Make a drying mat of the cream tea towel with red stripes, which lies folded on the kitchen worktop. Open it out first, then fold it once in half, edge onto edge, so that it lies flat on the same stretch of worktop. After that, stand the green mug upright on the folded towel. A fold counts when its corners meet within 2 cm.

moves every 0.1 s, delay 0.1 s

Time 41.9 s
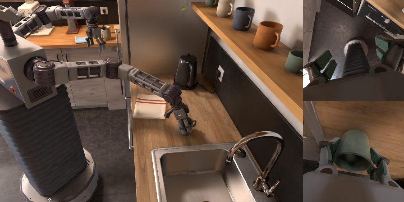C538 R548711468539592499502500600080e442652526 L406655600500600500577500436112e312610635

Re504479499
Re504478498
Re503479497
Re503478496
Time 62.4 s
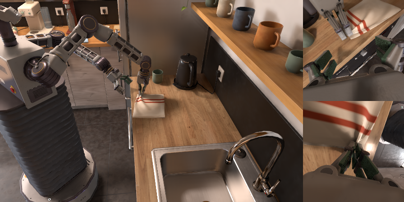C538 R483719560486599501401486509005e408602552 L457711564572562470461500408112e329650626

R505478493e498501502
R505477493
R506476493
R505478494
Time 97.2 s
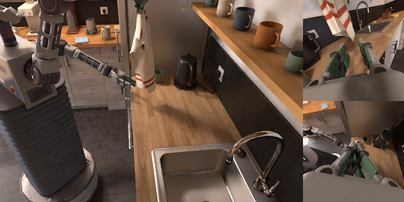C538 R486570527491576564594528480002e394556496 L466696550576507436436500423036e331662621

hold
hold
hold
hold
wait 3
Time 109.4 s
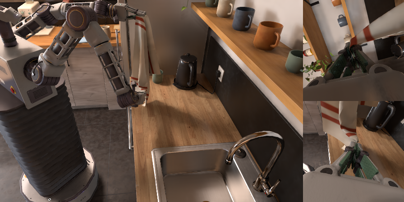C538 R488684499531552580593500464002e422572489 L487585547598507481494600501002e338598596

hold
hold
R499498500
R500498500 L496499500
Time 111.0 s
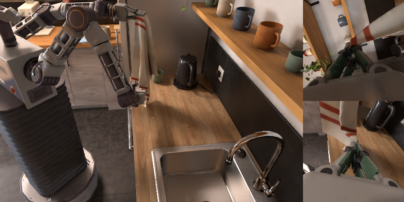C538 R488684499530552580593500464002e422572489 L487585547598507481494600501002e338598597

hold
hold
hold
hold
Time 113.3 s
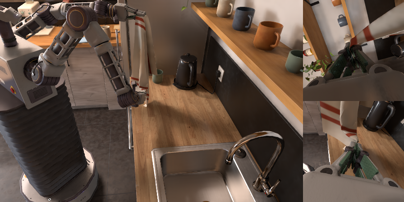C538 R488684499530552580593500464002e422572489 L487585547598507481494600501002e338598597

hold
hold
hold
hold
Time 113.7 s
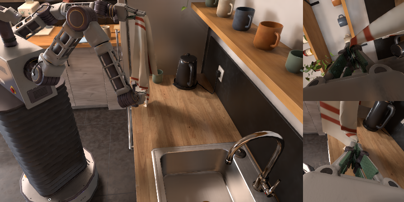C538 R488684499530552580593500464002e422572489 L487585547598507481494600501002e338598597

hold
hold
hold
hold
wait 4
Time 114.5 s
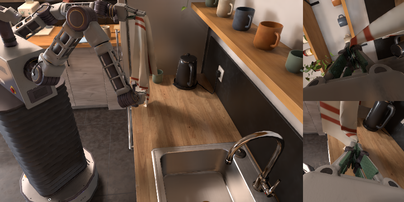C538 R488684499530552580593500464002e422572489 L487585547598507481494600501002e338598597

hold
hold
hold
hold
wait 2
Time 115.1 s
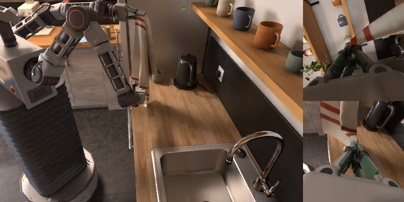C538 R488684499530552580593500464002e422572489 L487585547598507481494600501002e338598597

hold
hold
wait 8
R497496497501500500536
R496494495
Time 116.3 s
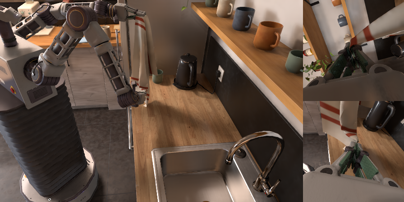C538 R488684499530552580593500464002e422572489 L487585547598507481494600501002e338598597

R496492494
R496492494
R496492494
R496493494
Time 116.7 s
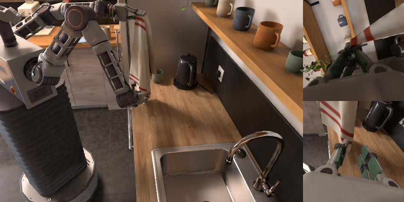C538 R487682497530552580593500464038e421571488 L487585547598506481494600501002e338598597

R497495496
hold
R499498500
hold
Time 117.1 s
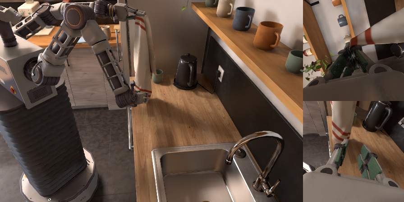C538 R487680495530552580593500464038e420570488 L487585547598507481494600501002e338598597

hold
hold
hold
hold
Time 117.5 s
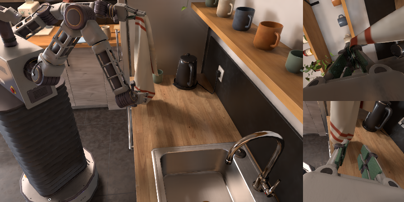C538 R487680495530552580593500464038e420570488 L487585547598507481494600501002e338598597

hold
hold
hold
hold
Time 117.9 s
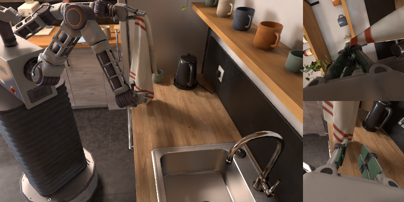C538 R487680495530552580593500464038e420570488 L487585547598507481494600501002e338598597

hold
hold
hold
hold
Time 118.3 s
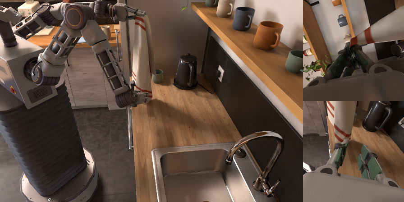C538 R487680495530552580593500464038e420570488 L487585547598507481494600501002e338598597

hold
hold
hold
hold
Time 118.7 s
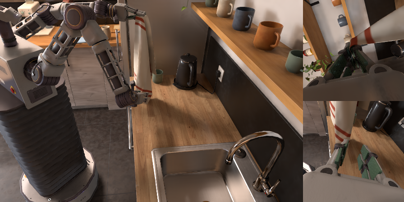C538 R487680495530552580593500464038e420570488 L487585547598507481494600501002e338598597

hold
hold
hold
hold
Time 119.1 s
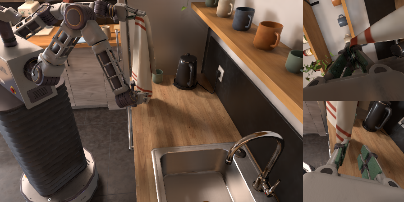C538 R487680495530552580593500464038e420570488 L487585547598507481494600501002e338598597

hold
hold
hold
hold
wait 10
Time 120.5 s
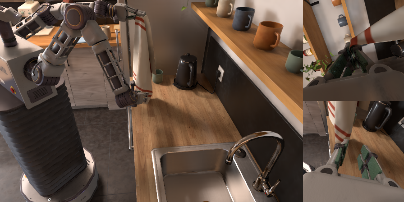C538 R487680495530552580593500464038e420570488 L487585547598507481494600501002e338598597

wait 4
R509491503501493500508
R520484506502485500500
R525481507502482500500
R525481508502482499500
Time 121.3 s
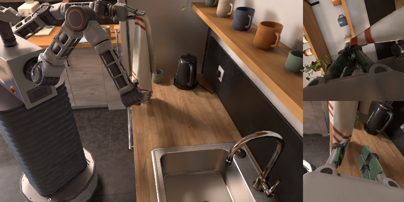C538 R491677496521551584597501475046e423572487 L486585547598506481494600501002e338598597

R522482510503482499500
R520483511503482499500 L496498500
R518484514503483499500
R517484519503483500500
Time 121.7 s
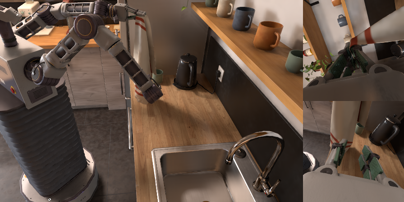C538 R502670501498548588600501502046e431580484 L487585547598507481494600501002e338598597

R516485524503483500500
R514487528503483501500
R511489533503483501500
R510490535504483501500
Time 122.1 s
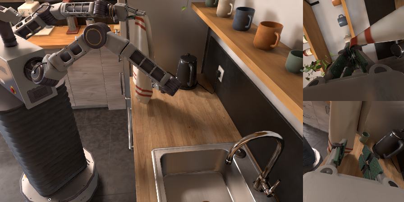C538 R510664511474544586596501529046e438589484 L487585547598507481494600501002e338598597

R508490534504484500500
R507491531503485500500
R504493522502490500500
R500496509
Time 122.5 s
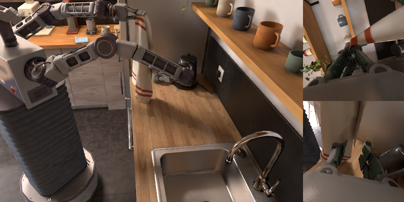C538 R515661526452540578585500552046e446603488 L487585547598507481494600501002e338598597

R497497501501500500500
hold
hold
hold
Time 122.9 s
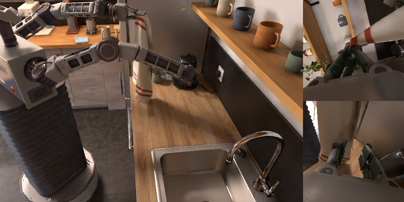C538 R515660528449539577583500555046e447606489 L487584547598506481494600501002e338598597

hold
hold
hold
hold
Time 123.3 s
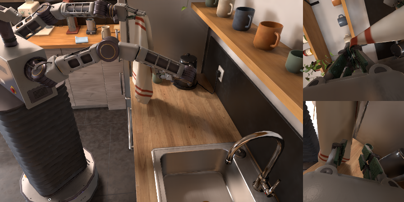C538 R515661528449539577583500555046e447606489 L487585547598507481494600501002e338598597

hold
hold
hold
hold
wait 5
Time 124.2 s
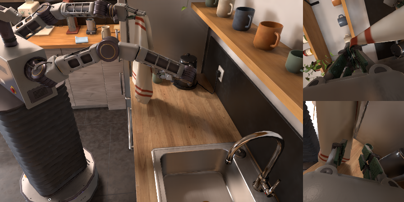C538 R515661528449539577583500555046e447606489 L487585547598506481494600501002e338598597

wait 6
R492502508500500500489
R487505517
R485506521
R486506520
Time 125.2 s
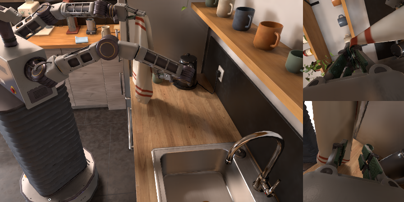C538 R513662531449539577583500555038e446604491 L487585547598507481494600501002e338598597

R487506517
R488505514
R490504511
R491503510
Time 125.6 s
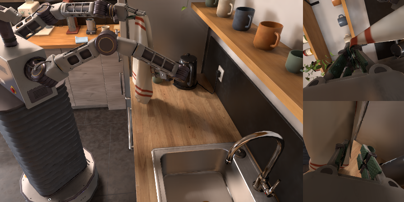C538 R508666539449539577583500555035e444601496 L487585547598506481494600501002e338598597

R493501506
hold
hold
hold
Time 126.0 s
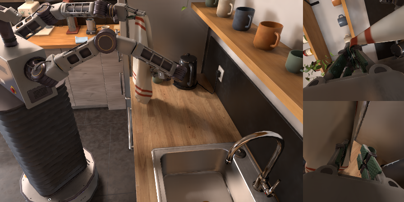C538 R506667542449539577583500555035e443600497 L487585547598506481494600501002e338598597

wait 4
R498498500
hold
hold
R498498500500500500465
hold
hold
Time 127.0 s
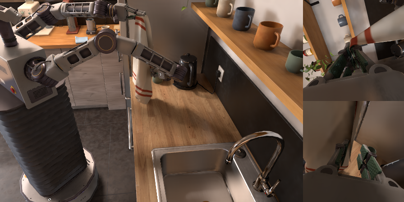C538 R506667542449539577583500555032e444600497 L487585547598507481494600501002e338598597

hold
hold
hold
hold
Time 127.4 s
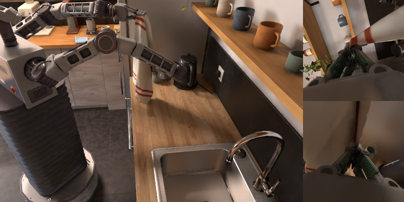C538 R506667542449539577583500555002e444600497 L487585547598506481494600501002e338598597

hold
hold
hold
hold
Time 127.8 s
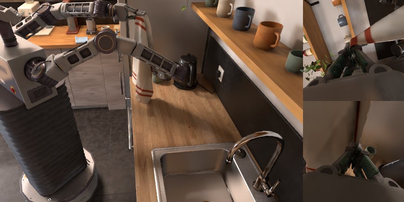C538 R506667542449539577583500555002e444600497 L487585547598507481494600501002e338598597

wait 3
R499495497499500499500 L497499499500501500500
R500493495498499498500 L496500498
R501492494498499498500 L496500497500501500500
R501492493497499498500 L496500497
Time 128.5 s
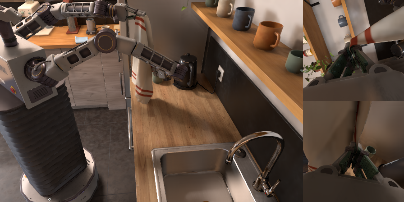C538 R507666541449540576583500555002e443599497 L487585547598507480493600501002e338598597

R501491491496499497500 L496501496500501500500e502500496
R502489490496498496500 L496501496
R503488489496498496500 L495500495500502500500
R503487488495498496500 L495502494
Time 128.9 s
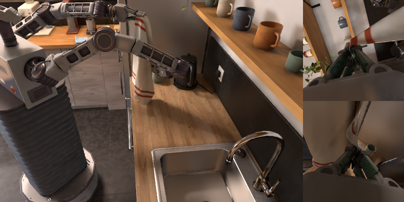C538 R509663537450546573582499557002e442597497 L486585545597507479493600501002e337597597

R504485486494498496500 L496502494500502500500
R505483484493498495500 L496502494500503500500
R506481482492497494500 L495502493501503499500
R507480480492497493500 L494503492501503499500
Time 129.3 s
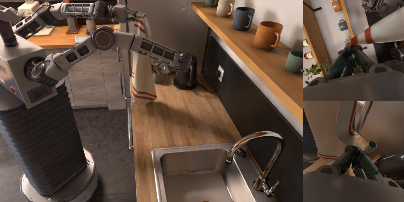C538 R512656530451557566580499560002e441595497 L486587543596507475493600501002e338598597

R508478477491497493500 L494503491500503500500
R509476475490496492500 L495503490500503500500
R509473474489496491500 L495504488500503500500
R510472472488496491500 L494504488500504500500
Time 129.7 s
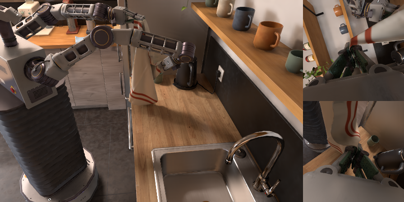C538 R517647520456571554577499564002e441594496 L485589539595507470493600502002e338599597

R509472472488497490500 L493504489500504500500
R509474473488498488500 L493505489500504499500
R508473474489499487500 L493505488500505499500
R507473475489499486500 L493505487500505500500
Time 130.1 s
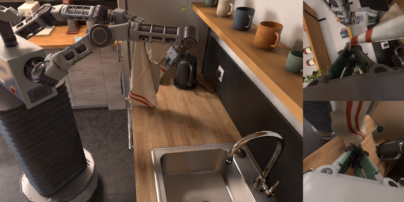C538 R522637509465584541575499566002e440592495 L484591534594507465494600502002e338600597

R507473474488499486500 L492505487500504500500
R507474474488500486500 L492506487500504500500
R507474474488500485500 L492506487500504500500
R507474475488500485500 L492506487500504500500e504505497
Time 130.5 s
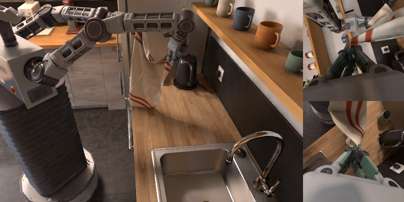C538 R526626498483595525574495567002e435586496 L483593529591507459494600503002e339601597

R507474475488500486500 L492506488500504500500e504506498
R506475475489499486500 L492506488501504499500e505509499
R506476476490499487500 L492506487500503499500e506512500
R505477476490500487500 L492506488500503500500e507514501
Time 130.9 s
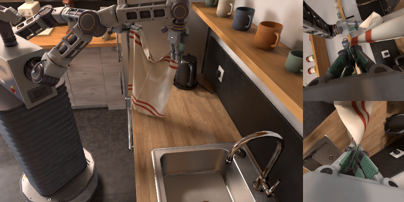C538 R530616487504600509572491569002e429580499 L481596524588507454494600503002e340602597

R505479475491500487500 L493505489500503500500e506514501
R504480475493500488500 L492504490500503500500e506514501
R504481475496500488500 L493504491500503500500e506515500
R503482475497500488500 L494503491e506515500
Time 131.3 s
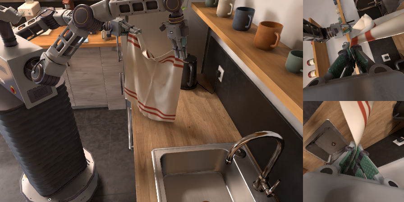C538 R533607476522597496570487570002e424575501 L479599520586507450494600503002e341605598

R502485476498500489500 L494502492500502499500e506514500
R502486478498500491500 L494502493500502500500e505512499
R501488481498500492500 L494503495500502500500e505512499
R501489484498500492500 L494502495500502500500
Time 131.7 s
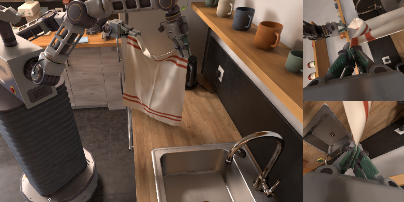C538 R535601466537593493567479571002e419570499 L478600517584507447494600504002e342608598

R500490486499500493500 L495501496
R500491487499500494500e498496493 L495500496500501500500
R499493489499500495500 L495500496
R499493491499500496500 L495500496500501500500
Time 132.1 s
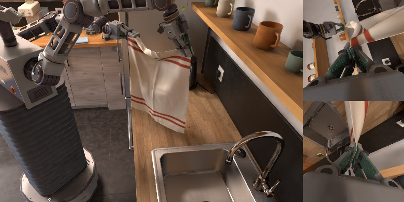C538 R537597459546588491565473571002e416568497 L478602515583507445494600504002e343610598

R499493492499500497500 L496501497
R500494493499500497500 L497500498
R499496496
R498498498500500499500 L496499499
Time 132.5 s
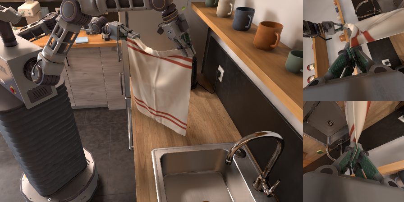C538 R537595456550586490564471572002e415567496 L477602514583507444494600503002e343611598

hold
R497497500 L496498499
hold
hold
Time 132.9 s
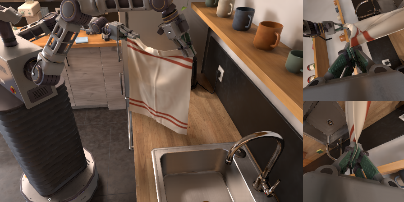C538 R537595455551586490563471572002e415567496 L477602514583507444494600504002e343611598

hold
R497498500 L496498499
hold
hold
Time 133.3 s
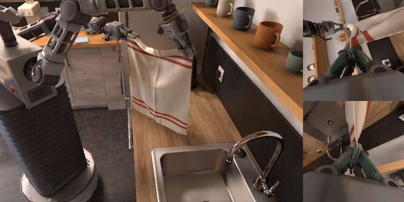C538 R537595455551586490564471572002e415567496 L477602514583507444494600503002e343611598

hold
hold
hold
hold
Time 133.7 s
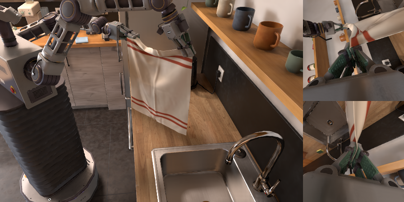C538 R537595455551586490563471572002e414567496 L477602514583507444494600504002e343611598

L496499499
hold
L496498499501500499500
hold
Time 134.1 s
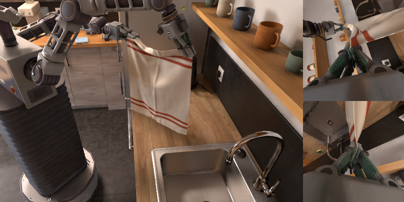C538 R537595455551586490563471572002e414567496 L477602514583507444494600503002e343611598

hold
hold
hold
hold
R494498493501502499500
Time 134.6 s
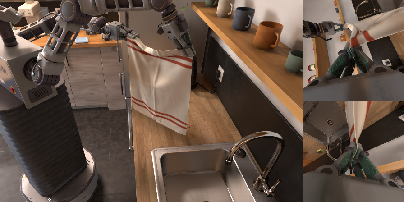C538 R537595455551586490563471572002e414567496 L477602514583507444495600504002e343611598

R490498487501503499500
R488498484501504499500 L496499499
R489497484501504500500 L496499499500500500500
R489498484501504500500
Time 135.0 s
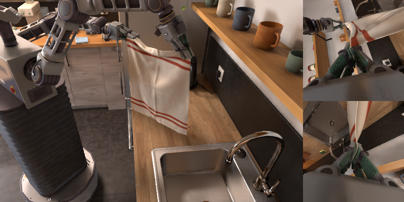C538 R534595450551585489567469568002e413565496 L477602514583507444494600504002e343611598

R490501485501504500500 L498500500
R494510491 L500508503
R499522499 L501517506
R503532510 L502521509500499500500
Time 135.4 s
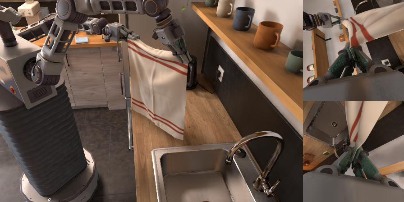C538 R531598445550586488569469565002e412564495 L478605515583507444494600504002e344613598

R505537520 L503521512500498500500
R506536526499497499500 L502518513501497500500
R505533530499495499500 L501518514501497501500
R504532531499494499500 L499518513501497501500
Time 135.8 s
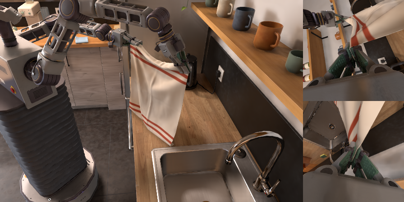C538 R535615454551585488567469567002e412566501 L481614520584508447494600504002e344615600

R505531532499494499500 L499519513501497501500
R506531532499494500500 L499517514500497501500
R507532533499494500500 L499518516500497501500
R507532533498494499500 L500518516501497500500
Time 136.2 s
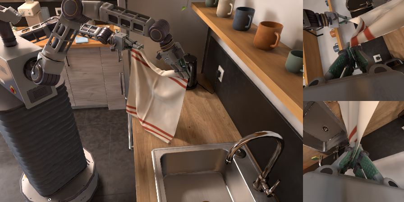C538 R538630468552585491561470573002e412568507 L482622527586509450492600504002e343619603

R506531533498493499500 L500518515501497500500
R505530532499493499500 L500517515500497501500
R506531531499494499500 L500517516500498501500
R506532531499494499500 L500517515501498501500
